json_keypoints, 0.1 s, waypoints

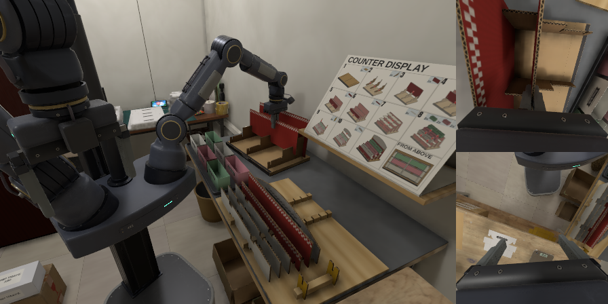R 407 -179 378, 0 0 -100, 0 100 0, 110. L 206 688 150, 0 0 -100, -30 -95 0, 3. Base. Camera 759 -250 585, -60 64 -47, 75 67 -4
{"right": {"points": [407.4, -179.5, 498.0, 407.1, -244.5, 378.0, 407.3, -114.5, 378.0]}, "left": {"points": [206.3, 688.2, 269.6, 202.5, 677.5, 149.6, 209.3, 699.5, 149.6]}, "base": [0.0, 0.0, 0.000]}

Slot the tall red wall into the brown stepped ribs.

{"right": {"points": [407.6, -179.3, 497.9, 407.4, -244.3, 377.9, 407.6, -114.3, 378.0]}, "left": {"points": [206.9, 688.3, 238.2, 203.4, 679.1, 118.2, 209.5, 698.4, 118.2]}, "base": [0.1, 0.3, -0.001]}
